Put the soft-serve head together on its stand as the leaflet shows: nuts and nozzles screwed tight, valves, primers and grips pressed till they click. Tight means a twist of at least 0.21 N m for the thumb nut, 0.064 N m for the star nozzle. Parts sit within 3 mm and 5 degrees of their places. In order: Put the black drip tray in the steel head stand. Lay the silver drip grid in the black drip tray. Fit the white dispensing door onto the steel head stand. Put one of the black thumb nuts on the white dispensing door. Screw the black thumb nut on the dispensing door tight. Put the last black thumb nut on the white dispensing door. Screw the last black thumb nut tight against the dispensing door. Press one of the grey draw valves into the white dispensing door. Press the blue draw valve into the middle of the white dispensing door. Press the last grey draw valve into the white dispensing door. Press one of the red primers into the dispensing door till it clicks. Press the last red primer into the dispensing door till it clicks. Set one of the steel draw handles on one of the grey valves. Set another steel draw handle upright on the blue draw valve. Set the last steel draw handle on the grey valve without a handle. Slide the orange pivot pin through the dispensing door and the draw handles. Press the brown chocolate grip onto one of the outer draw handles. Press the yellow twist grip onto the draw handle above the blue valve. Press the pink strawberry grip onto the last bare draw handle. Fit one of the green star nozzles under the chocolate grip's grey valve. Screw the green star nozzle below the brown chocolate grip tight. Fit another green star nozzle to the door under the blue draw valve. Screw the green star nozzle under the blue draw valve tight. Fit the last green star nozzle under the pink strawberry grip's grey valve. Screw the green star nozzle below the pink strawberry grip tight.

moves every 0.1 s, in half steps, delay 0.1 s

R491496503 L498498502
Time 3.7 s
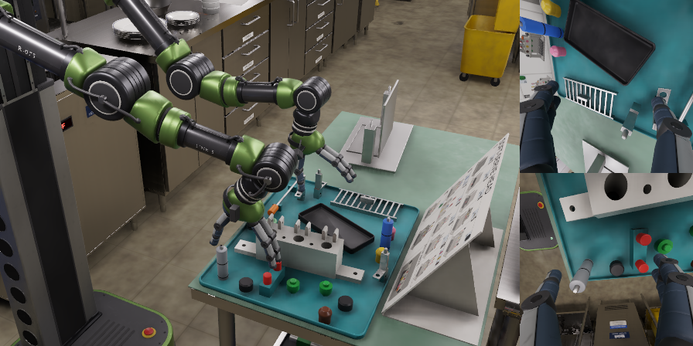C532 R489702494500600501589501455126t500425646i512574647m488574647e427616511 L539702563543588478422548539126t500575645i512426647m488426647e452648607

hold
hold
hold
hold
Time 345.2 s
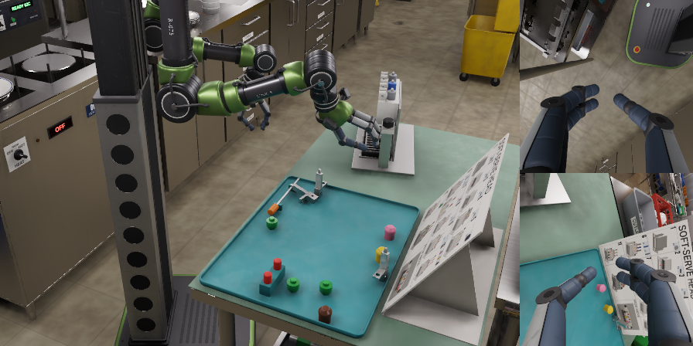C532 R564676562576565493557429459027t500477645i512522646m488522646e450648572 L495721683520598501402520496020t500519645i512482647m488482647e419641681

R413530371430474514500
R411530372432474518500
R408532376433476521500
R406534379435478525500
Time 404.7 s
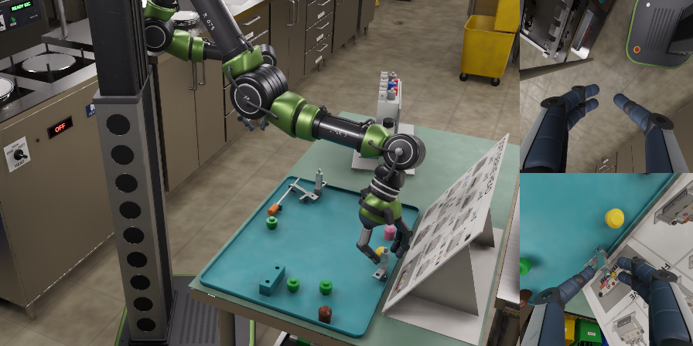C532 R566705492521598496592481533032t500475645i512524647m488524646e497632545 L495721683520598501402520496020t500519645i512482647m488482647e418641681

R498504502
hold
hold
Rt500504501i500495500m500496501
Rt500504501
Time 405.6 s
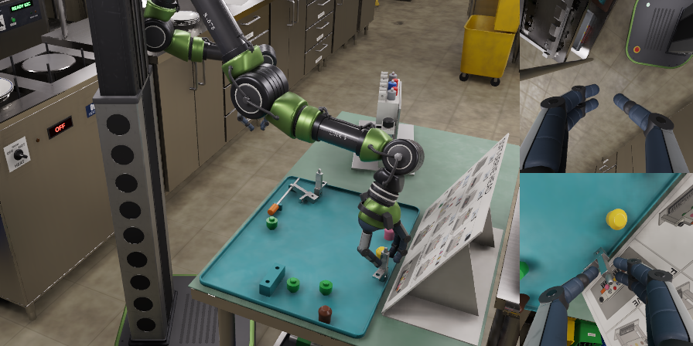C532 R566707492522598496592481533020t500481646i512517647m488519647e498632544 L495721683520598501402520496020t500519645i512482647m488482647e418641681

Rt500506500i500494500m500494500
Rt500506500i500494500m500494500
Rt500506500i500494500m500494500
Rt500506500i500494500m500494500
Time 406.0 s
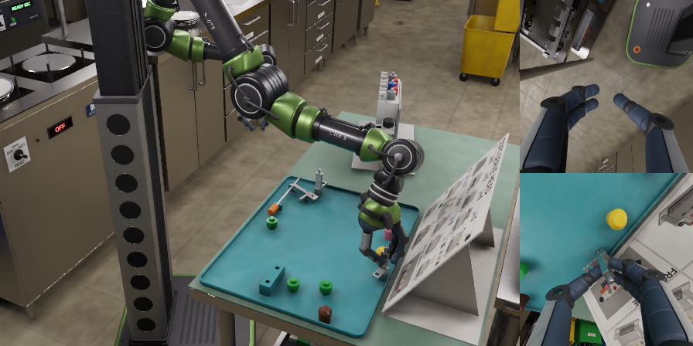C532 R566707492522598496592481533007t500488646i512511647m488512647e497632544 L495721683520598501402520496020t500519645i512482647m488482647e418641681

Rt500501499i500499499m500494499
Rt500503499i500497499m500499500
Rt500510495i500491496m500495497
Rt500517492i500486494m500491495
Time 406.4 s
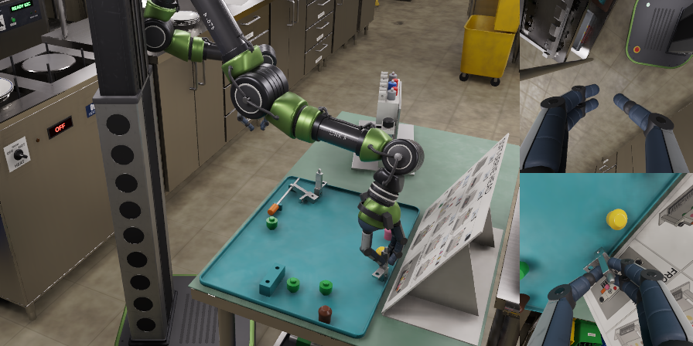C532 R566707492522598496592481533003t500489646i512511647m488507647e497632544 L495721683520598501402520496020t500519645i512482647m488482647e418641681

Rt500520490i500482492m500487494
Ri500481491m500491495
Rt500516491
Rm500494497
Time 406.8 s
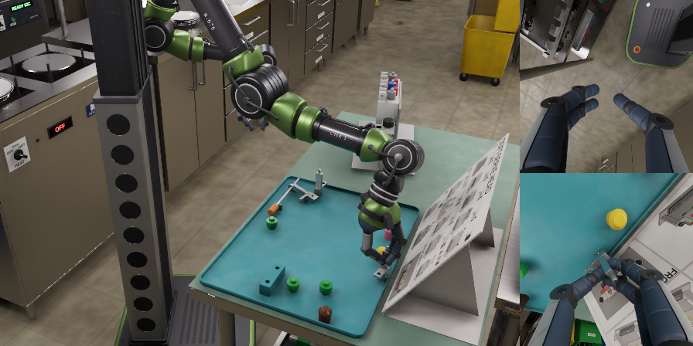C532 R566707492522598496592481533000t500493645i512511647m488500643e498632544 L495721683520598501402520496020t500519645i512482647m488482647e418641681

R498492502t500516492
R498484502
R498470502
R498454502
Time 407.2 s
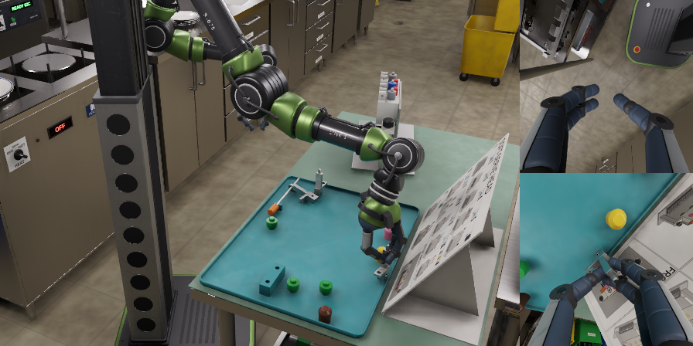C532 R566706492522598496592481533000t500493645i512511647m488500643e497632545 L495721683520598501402520496020t500519645i512482647m488482647e418641681

R498454502
R498466502
hold
hold
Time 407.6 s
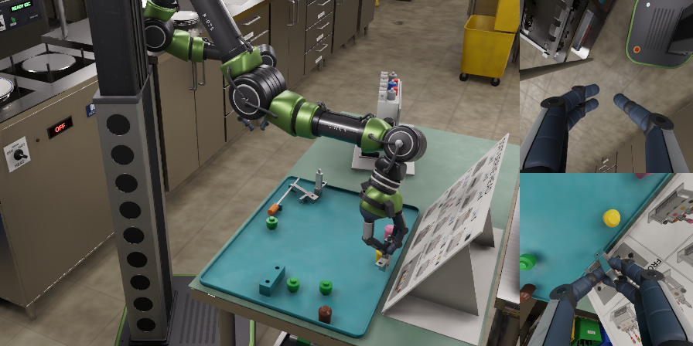C532 R566700492522598496592481533000t500493645i512511647m488500643e496633545 L495721683520598501402520496020t500519645i512482647m488482647e418641681

hold
hold
Rt500515492i500480490
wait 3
R499480518498496498500
R503464537497492495500
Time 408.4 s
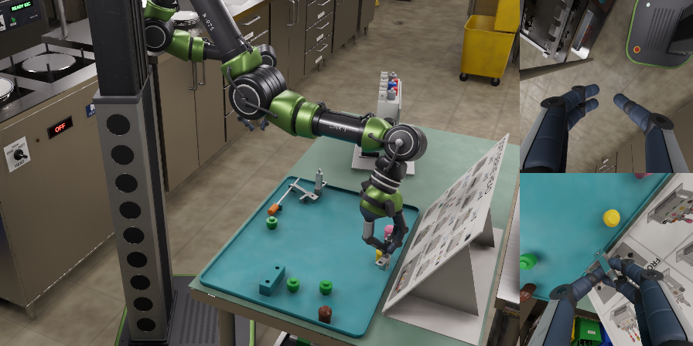C532 R566699492522598496592481533000t500493645i512511647m488500643e496633545 L495721683520598501402520496020t500519645i512482647m488482647e418641681

R508448567496484491500
R514442590494476487500
R516440613493468484500
R518440625491464482500
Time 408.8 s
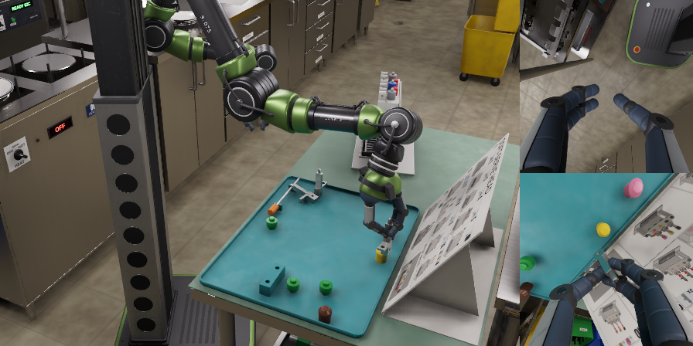C532 R568693501526596496589478541000t500493645i512511647m488500643e492637551 L495721683520598501402520496020t500519645i512482647m488482647e418641681

R519440629491460480500
R519440631491458480500
R519444629493456482500
R519448629495454485500t500515493i500479490
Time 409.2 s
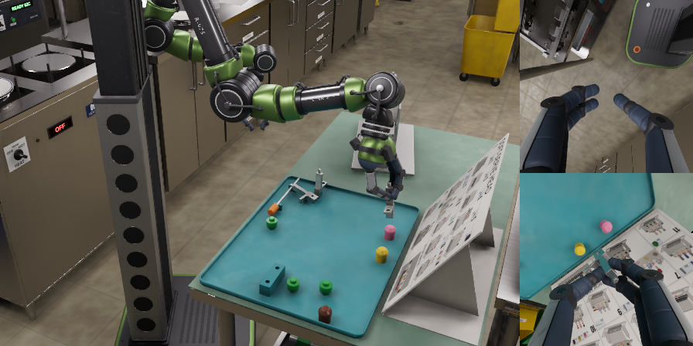C532 R571683523537593498574472561000t500493645i512511647m488500643e483642561 L495721683520598501402520496020t500519645i512482647m488482647e418641681

R519450629496454489500
R522450628497452495500
R522452628498452500500
R522452626500450500500
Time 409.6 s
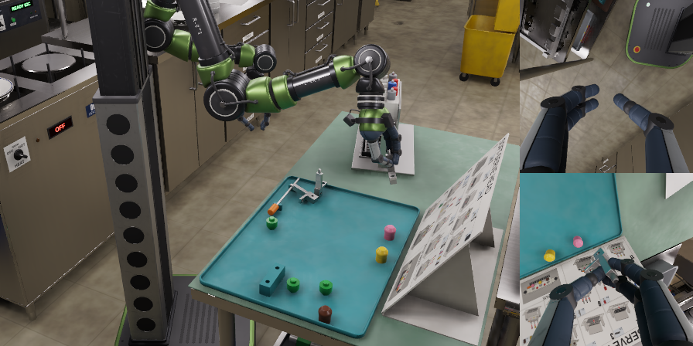C532 R575674545543590506553470579000t500493645i512511647m488500643e479644568 L495721683520598501402520496020t500519645i512482647m488482647e418641681

R520454627500450500500
R518454627498450500500
R518454627498450500500
R518454625498452500500
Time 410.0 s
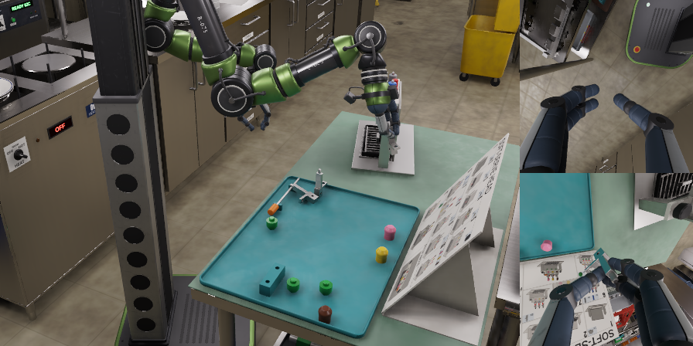C532 R579666567539591517528471591000t500493645i512511647m488500643e482643572 L496721683520598501402520496020t500519645i512482647m488482647e419641681

R518456625498452502500
R522454628498450502500
R523456630498450502500
R525454632498450500500
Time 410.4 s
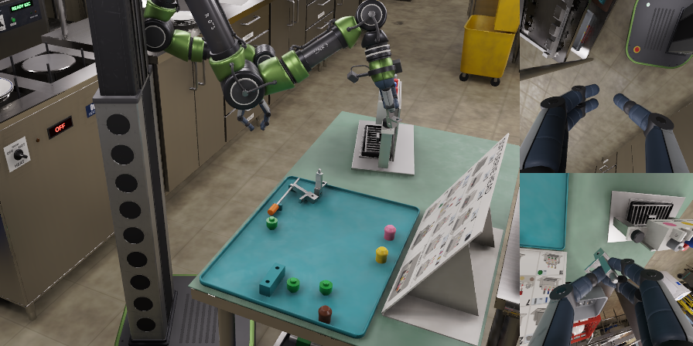C532 R582659589532591525501473596000t500493645i512511647m488500643e488641578 L495721683520598501402520496020t500519645i512482647m488482647e418641681

R525456634498452500500t500514493i500478489
R522456636496452501500
R520458636495454507500
R520460636494454513500
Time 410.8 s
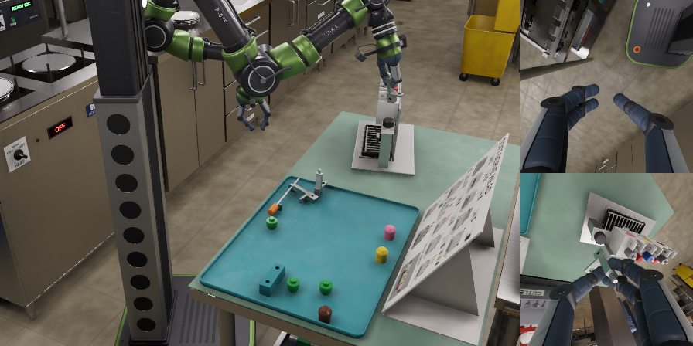C532 R587652612523592531473475593000t500493645i512511647m488500643e496636586 L495721683520598501402520496020t500519645i512482647m488482647e418641681

R520464636491456517500
R522470636491458519500
R524476636491460519500
R525482634491462519500
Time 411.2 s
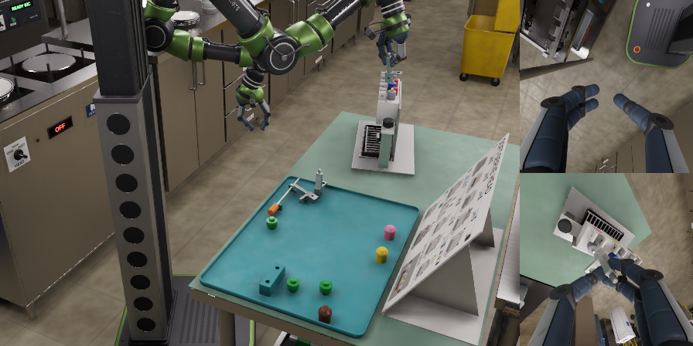C532 R590646636506595530452476584000t500493645i512511647m488500643e508625599 L495721683520598501402520496020t500519645i512482647m488482647e418641681

R523494630491464519500
R522508618491470515500
R515524588494480509500
R508534556
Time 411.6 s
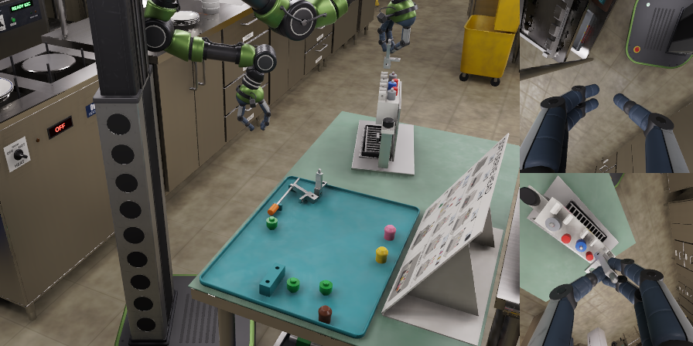C532 R594645658489597524438475574000t500493645i512511647m488500643e518608613 L495721683520598501402520496020t500519645i512482647m488482647e418641681

R502528525
R499516508502500500500
hold
hold
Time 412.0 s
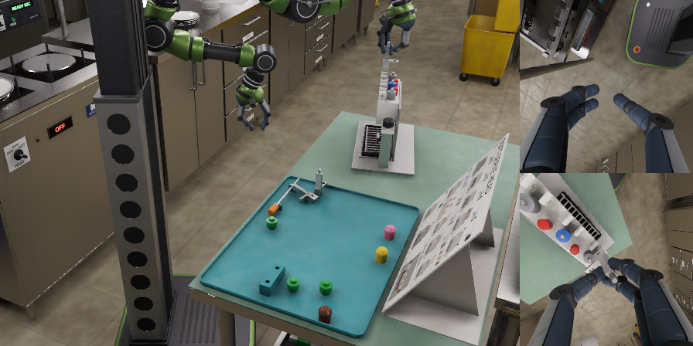C532 R595650666486597522435474571000t500493645i512511647m488500643e520601618 L495721684520598501402520496020t500519645i512482647m488482647e418641681

hold
hold
Rt500514494i500477488
hold
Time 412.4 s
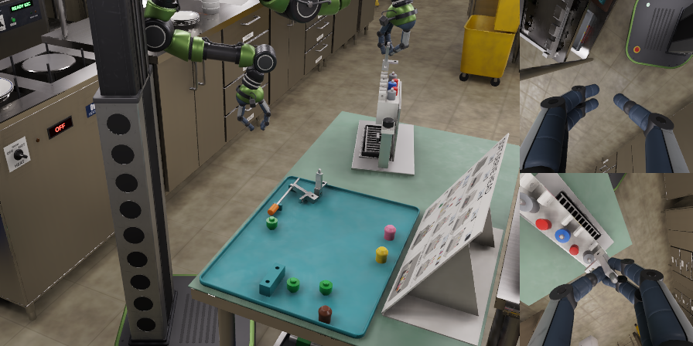C532 R595651666486596522435474571000t500493645i512510647m488500643e520601618 L495721683520598501402520496020t500519645i512482647m488482647e418641681

hold
hold
R497496495
R497496493
hold
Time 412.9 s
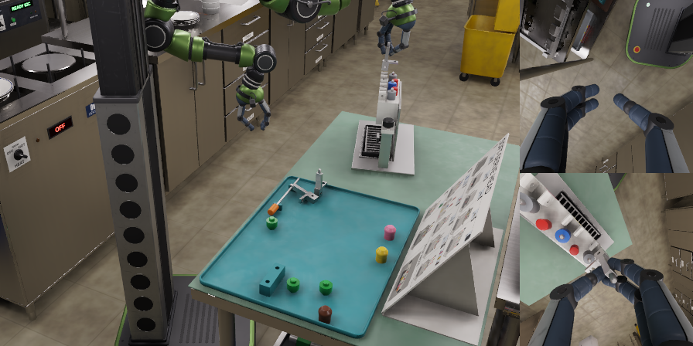C532 R595651666486596522435474571000t500493645i512510647m488500643e520601617 L495721683520598501402520496020t500519645i512482647m488482647e418641681

hold
hold
R497498495
R495500495499500496500
R493502493497500493500
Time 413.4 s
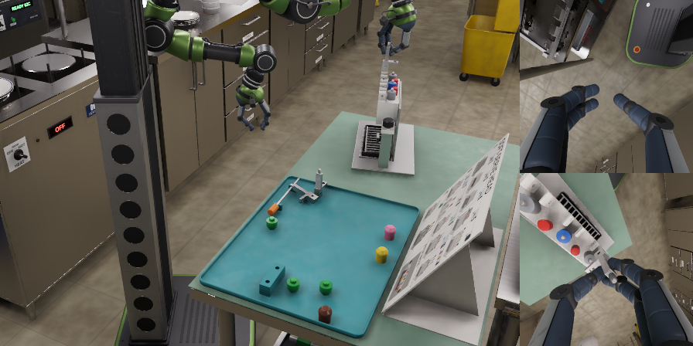C532 R595651666486596522435474571000t500493645i512510647m488500643e520601617 L495721683520598501402520496020t500519645i512482647m488482647e418641681

R493506495
R494508497
R494512497
R497512495
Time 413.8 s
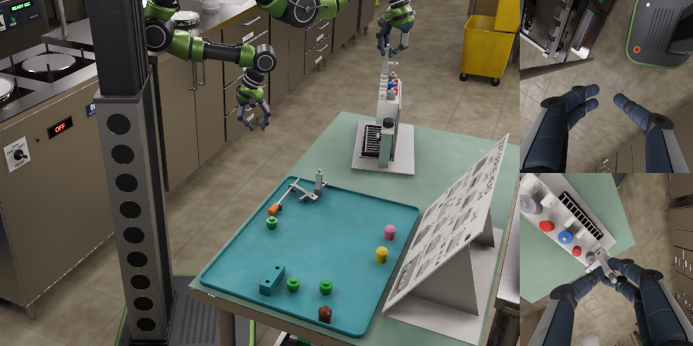C532 R595652665489597521434477572000t500493645i512510647m488500643e519604617 L495721683520598501402520496020t500519645i512482647m488482647e418641681

R497512495
R499510496
R498512498
R498512498
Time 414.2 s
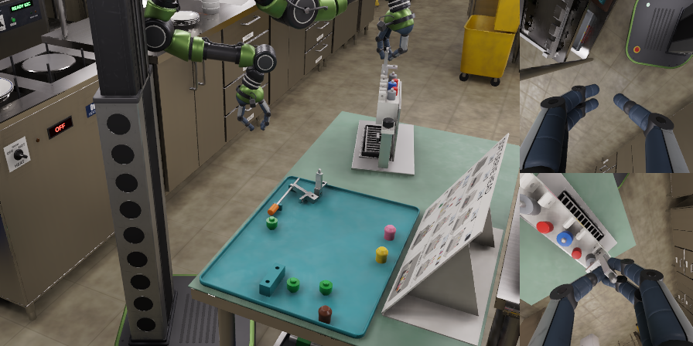C532 R595654665488597521434477572000t500493645i512510647m488500643e518604617 L495721683520598501402520496020t500519645i512482647m488482647e418641681

hold
hold
R497500495
hold
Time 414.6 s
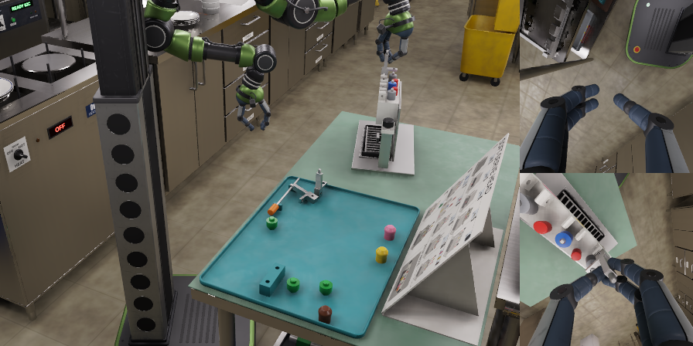C532 R595656665488597521434477572000t500493645i512510647m488500643e518604617 L495721683520598501402520496020t500519645i512482647m488482647e418641681

hold
hold
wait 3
R498496500498502500500
R498496502494502499500t500513494i500477487
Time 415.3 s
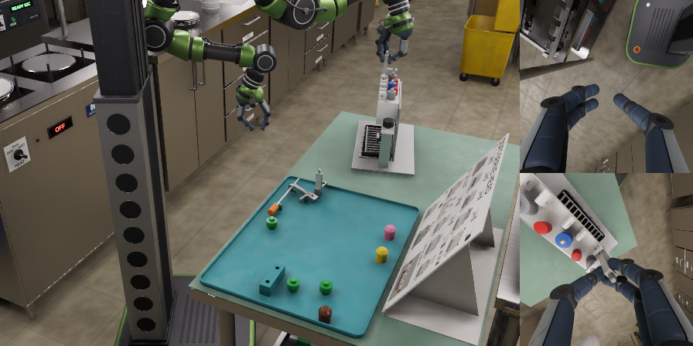C532 R595656665489597521434477572000t500493645i512510647m488500643e518605616 L495721683520598501402520496020t500519645i512482647m488482647e418641681

R497498504492502499500
R497504504
R496508501
R496510499498500500500
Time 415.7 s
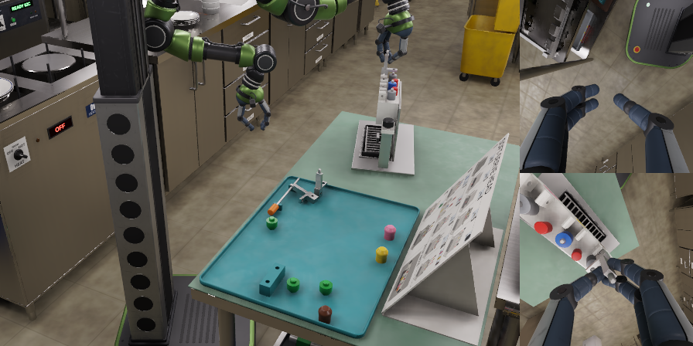C532 R595657666489598518435479573000t500492645i512510647m488499643e519603618 L495721683520598501402520496020t500519645i512482647m488482647e418641681

R496510497
R499510496
R499510496
R499510496
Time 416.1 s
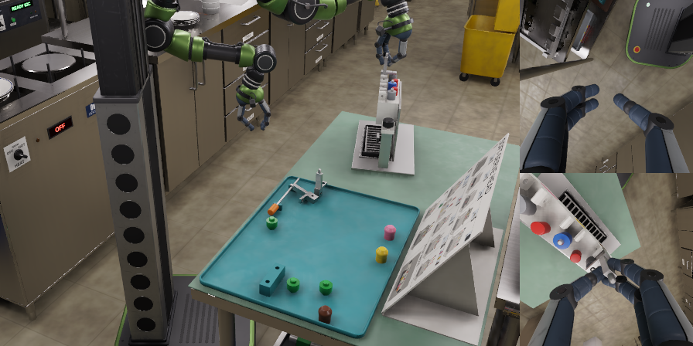C532 R595659666489598517435480573000t500492645i512510647m488499643e519602619 L495721683520598501402520496020t500519645i512482647m488482647e418641681

R496510497
R496496497
hold
hold
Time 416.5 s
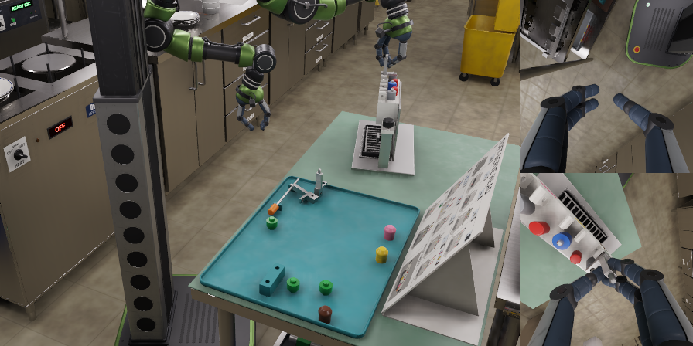C532 R595660666490598517435480573000t500492645i512510647m488499643e519602618 L495721683520598501402520496020t500519645i512482647m488482647e418641681

R498498498
hold
hold
R496498497t500511495i500480490m500496498
Rt500505498i500491496m500498499
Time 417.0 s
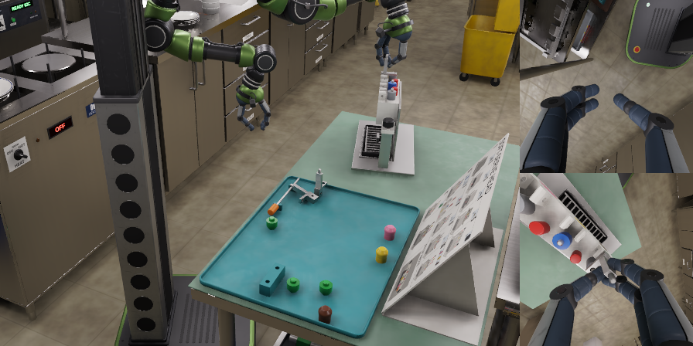C532 R595660666489598517435480573000t500492645i512510647m488499643e519602618 L495721683520598501402520496020t500519645i512482647m488482647e418641681

Rt500499500i500501500m500501500
Rt500498500i500502500m500502500
Rt500497500i500503500m500503500
Rt500496500i500503500m500504500
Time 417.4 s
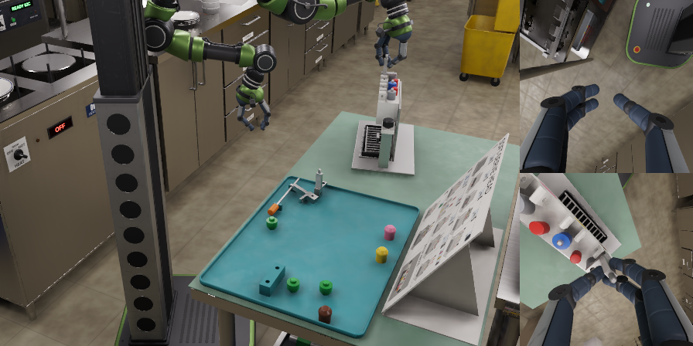C532 R595660666489598517435480573000t500490645i512513647m488501643e519602618 L495721683520598501402520496020t500519645i512482647m488482647e418641681

Rt500489500i500509499m500514502
Rt500491500m500518503
Ri500504500m500514503
hold
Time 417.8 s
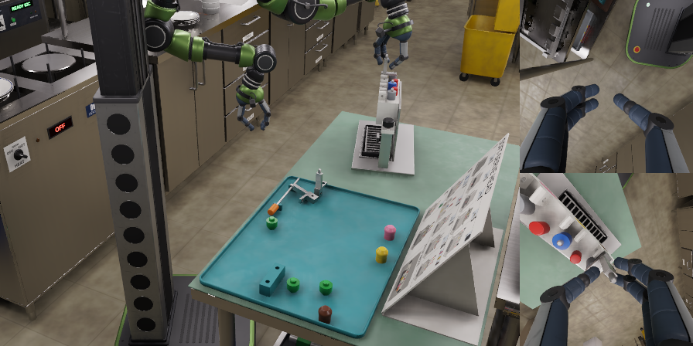C532 R595660666489598517435480573019t500481645i512520646m488515645e519602618 L495721683520598501402520496020t500519645i512482647m488482647e418641681

hold
R496490497i500499500
R496476499
R496456499
